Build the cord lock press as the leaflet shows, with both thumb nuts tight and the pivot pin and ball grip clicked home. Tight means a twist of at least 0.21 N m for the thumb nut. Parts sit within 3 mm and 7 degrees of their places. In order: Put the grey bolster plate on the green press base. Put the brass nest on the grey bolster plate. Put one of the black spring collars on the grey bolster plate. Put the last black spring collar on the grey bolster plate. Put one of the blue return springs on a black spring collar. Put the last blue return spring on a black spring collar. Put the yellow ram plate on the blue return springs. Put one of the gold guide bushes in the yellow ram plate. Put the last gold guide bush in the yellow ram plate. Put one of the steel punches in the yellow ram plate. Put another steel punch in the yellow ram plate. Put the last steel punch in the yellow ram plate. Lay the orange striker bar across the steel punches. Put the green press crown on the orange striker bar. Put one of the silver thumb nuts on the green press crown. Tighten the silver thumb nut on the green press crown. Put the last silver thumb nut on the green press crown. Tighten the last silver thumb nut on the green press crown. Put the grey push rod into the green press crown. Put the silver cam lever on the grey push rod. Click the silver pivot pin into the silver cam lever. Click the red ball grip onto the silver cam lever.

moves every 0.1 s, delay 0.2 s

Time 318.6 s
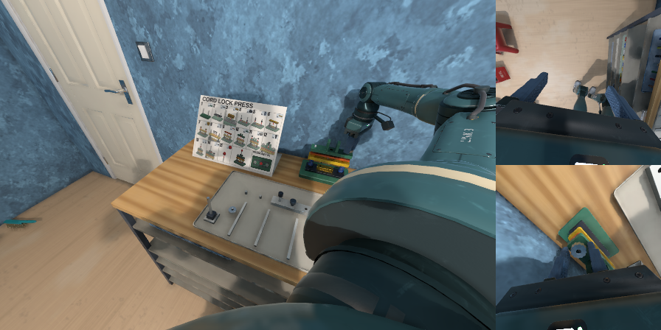C538 R596596399499600501429500430034e596531323 L388573241490599511563498577109e383536163 E458538

R500500500500449500500
R500500500500448500500
R500500500500448500500
R500500501500447500500
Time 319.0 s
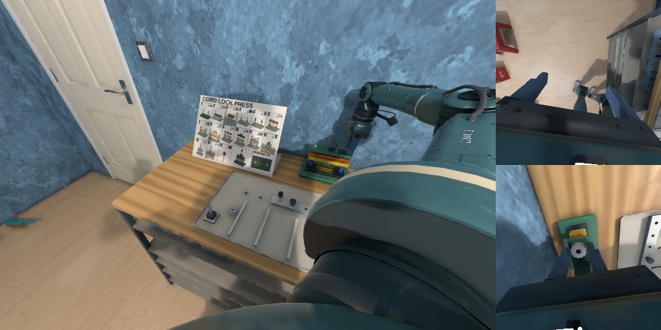C538 R596596397499600500487500401034e596531323 L388573241490599511563498577109e383536163 E458538

R500501500500447500500
R500501500500447500500
R500500500500448500500
R500500500500448500500
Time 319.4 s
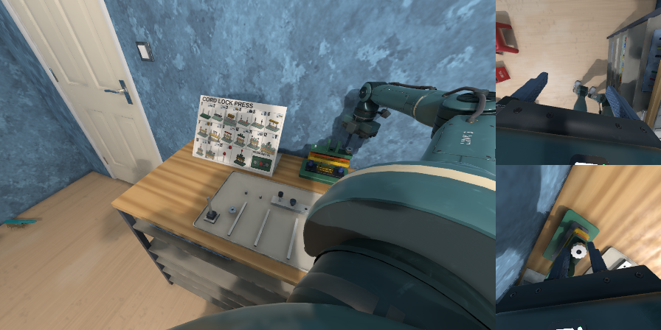C538 R597596395499600499559500420034e596532323 L388573241490599511563498577109e383536163 E458538

R500500500500448500500
R500500500500448500500
R500500500500448500500
R500500500500447500500
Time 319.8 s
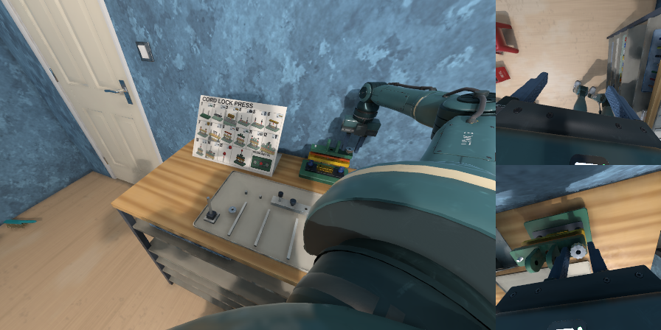C538 R599596395499600499596501473034e596532323 L388573241490599511563498577109e383536163 E458538

R500500500500448500500
R500500500500448500500
R500500500501448500500
R500500500501448500500
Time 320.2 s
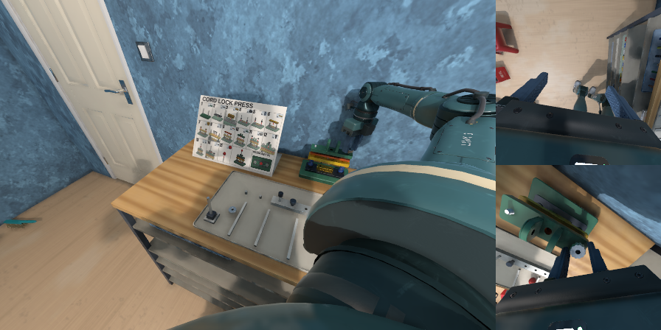C538 R601596396500600499588501547034e596533323 L388573241490599511563498577109e383536163 E458538

R500499500500447499500
R500500500500449499500
R499500500500458500500
R500500500500470500500
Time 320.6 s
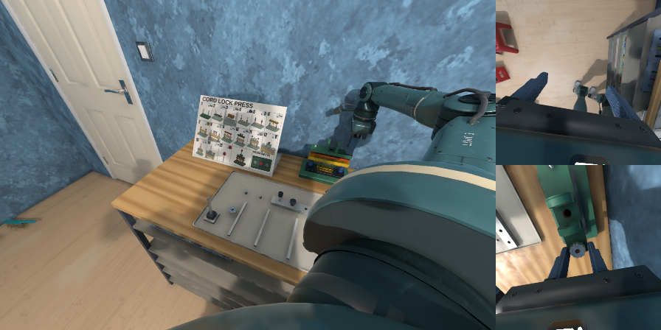C538 R602596398501600500531500595034e596533323 L388573241490599511563498577109e383536163 E458538

R500500500500484500500
R500500500500494500500
hold
hold
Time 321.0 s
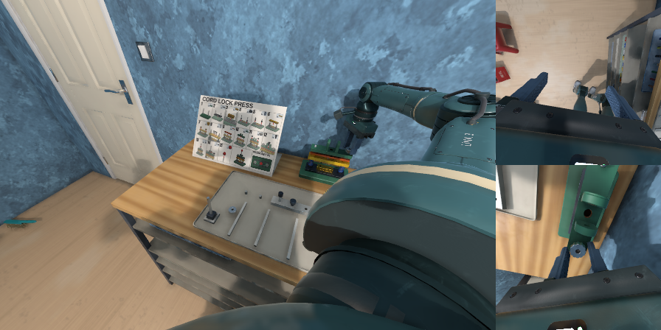C538 R601596399501600500486500599034e596533323 L388573241490599511563498577109e383536163 E458538

R500500500500500500465
hold
hold
hold
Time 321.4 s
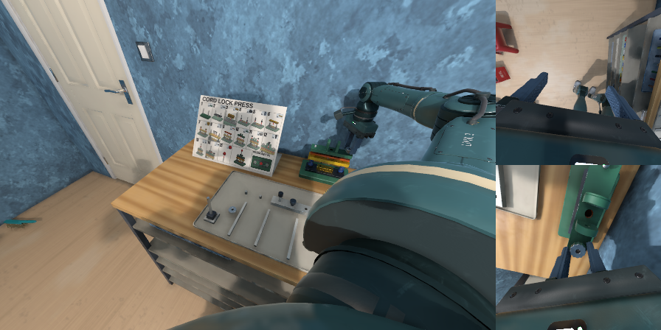C538 R601596399501600500485500599028e596533323 L388573241490599511563498577109e383536163 E458538

hold
R500501501
R500502501500506500500
R500502501500516500500
R499501501500529500500
R499501501500542500500
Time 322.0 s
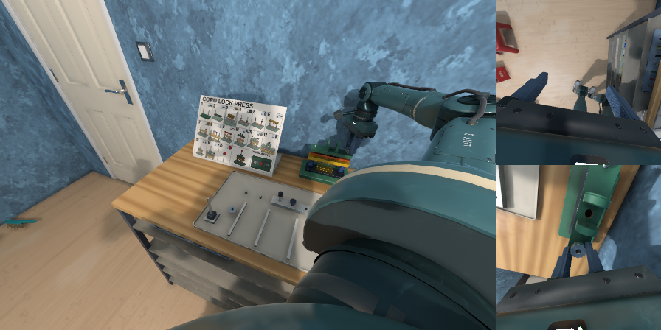C538 R601596399501600500488500599027e596533323 L388573241490599511563498577109e383536163 E458538

R499501500501550500500
R500501500501553500500
R500501501500553500500
R500501501500553500500
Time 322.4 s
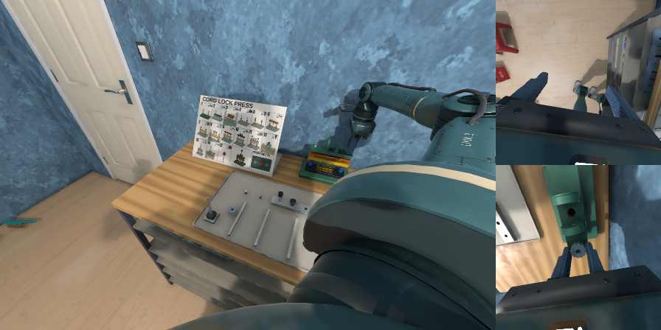C538 R601596397501600500549500587027e596532323 L388573241490599511563498577109e383536163 E458538

R500501501500553501500
R500501501500553501500
R500501501500552500500
R500501501500552500500
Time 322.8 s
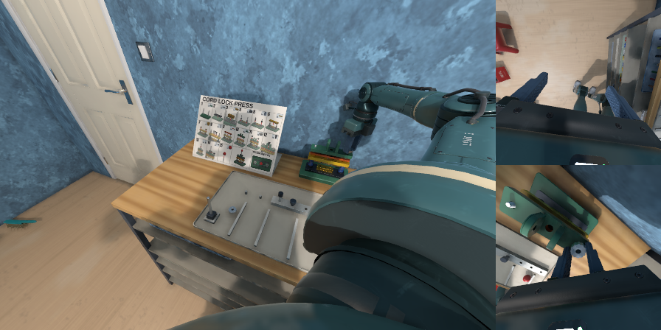C538 R601596395500600499593500537027e596533323 L388573241490599511563498577109e383536163 E458538

R500501501501553500500
R500501501501553500500
R500501501500552500500e498496501
R500501501500553500500
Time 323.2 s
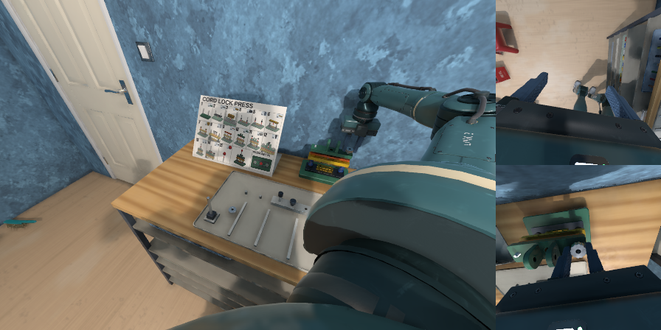C538 R598596394499600499589500454027e596532323 L388573241490599511563498577109e383536163 E458538

R500501501500552500500
R500501501500552500500
R500501501500552500500
R500501501500553500500
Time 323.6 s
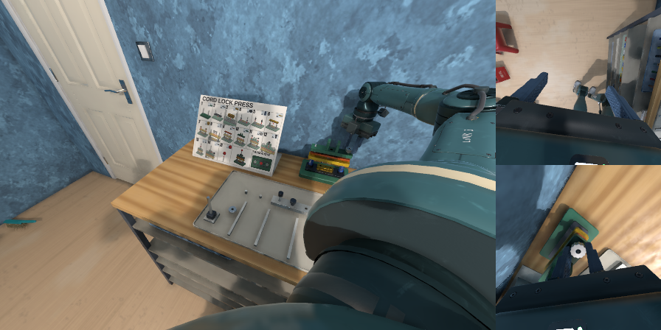C538 R596595395499600500541500409027e596531323 L388573241490599511563498577109e383535163 E458538

R500501501500553500500
R500501501500552500500
R500501501500546500500
R500501501500537500500
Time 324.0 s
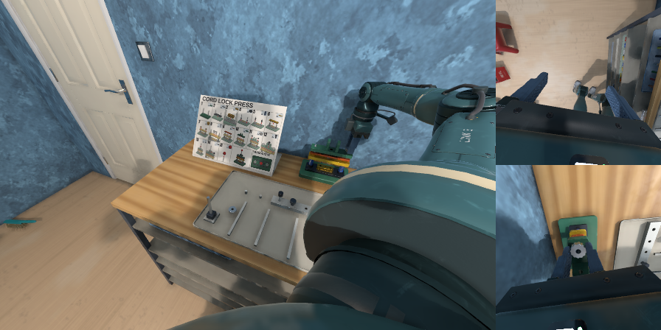C538 R595596398499600501458500409027e595531324 L388573241490599511563498577109e383535163 E458538

R500501501500524500500
hold
hold
R500501501500500500500
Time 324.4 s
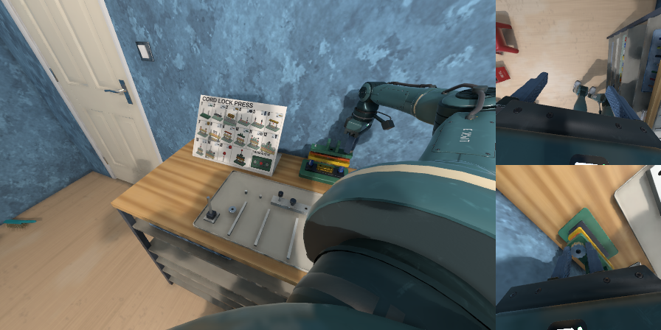C538 R596596399499600501422500437027e595530324 L388573241490599511563498577109e383535163 E458538

hold
hold
R500501501500499500515
R500501501500499500508
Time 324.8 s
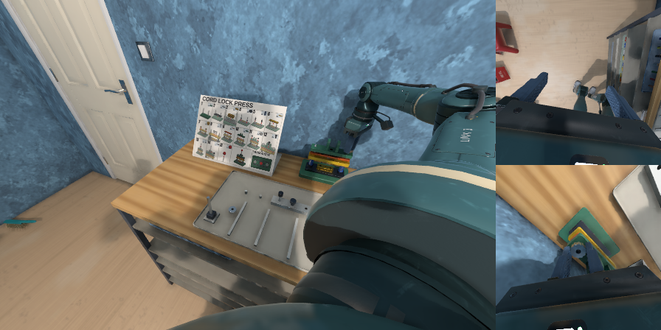C538 R596596399500600501421500438027e595530324 L388573241490599511563498577109e383535163 E458538

hold
R500500500500500500500
R500500499500494500500
R500500499500484500500
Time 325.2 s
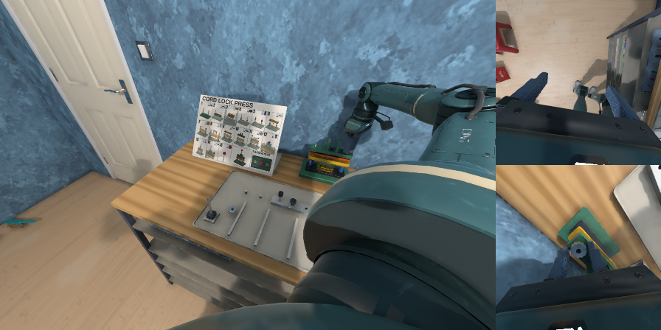C538 R596596399500600501422500438035e595531323 L388573241490599511563498577109e383535163 E458538

R500500500500471500500
R500499500500459500500
R500500500500450500500
R501500500500448500500
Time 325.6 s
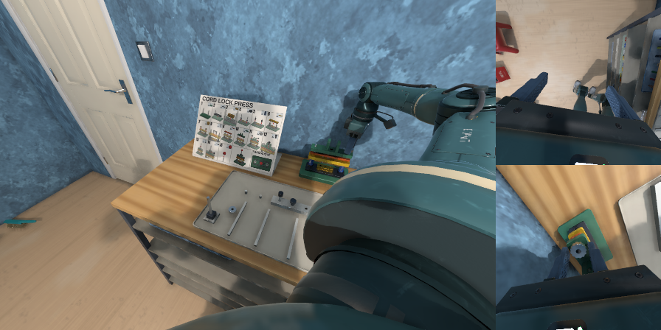C538 R595596398499600501444500417035e595530323 L388573241490599511563498577109e383535163 E458538

R501500500500448500500
R500500500500448500500
R500500499500447500500
R500500499500448500500
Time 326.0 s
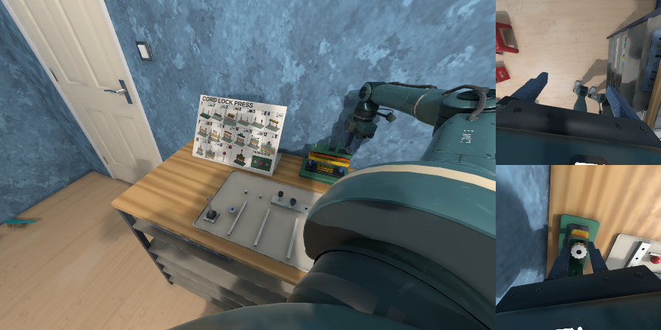C538 R596596396499600500525501403035e596531323 L388573241490599511563498577109e383535163 E458538

R500500500500448500500
R500500500500447500500
R500500500500448500500
R500500500500448500500
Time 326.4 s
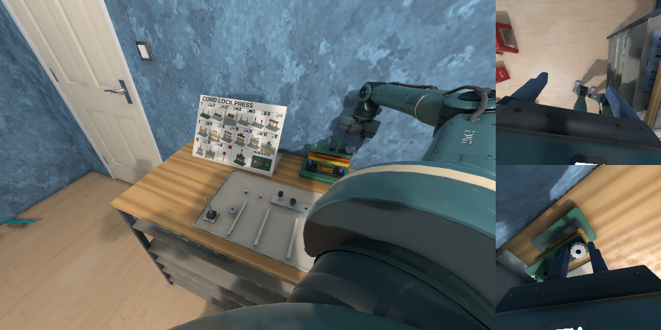C538 R598596394499600499585501447035e596531323 L388573241490599511563498577109e383535163 E458538

R500500500500447500500
R501501500500448500500
R500501500500448500500
R500500500500447500500
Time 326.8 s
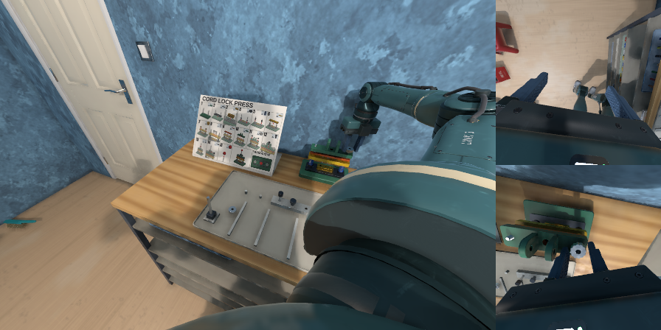C538 R600596395500600499598501520035e596532323 L388573241490599511563498577109e383535163 E458538

R500500500500448499500
R500500500500448499500
R499500500500447500500
R499500500500448500500
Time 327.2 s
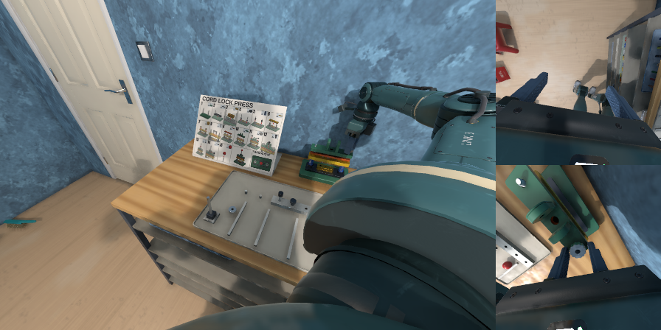C538 R601596397501600499557500582035e596532323 L388573241490599511563498577109e383535163 E458538

R500500500500453500500
R500500501500464500500
R500500501500477500500
R500500501500490500500
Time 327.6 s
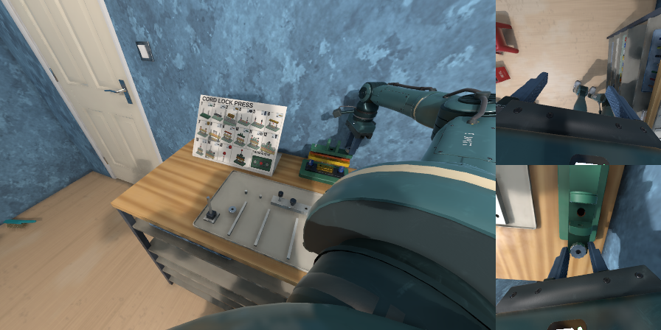C538 R601596399501600500499500600035e596533323 L388573241490599511563498577109e383535163 E458538

hold
hold
R500500500500500500465
hold
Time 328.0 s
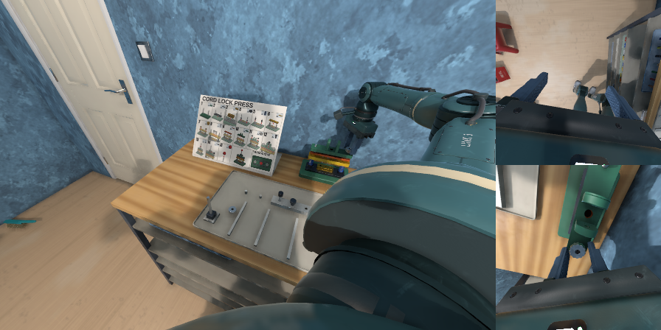C538 R601596399501600500485500599035e596533323 L388573241490599511563498577109e383535163 E458538

hold
hold
hold
hold
hold
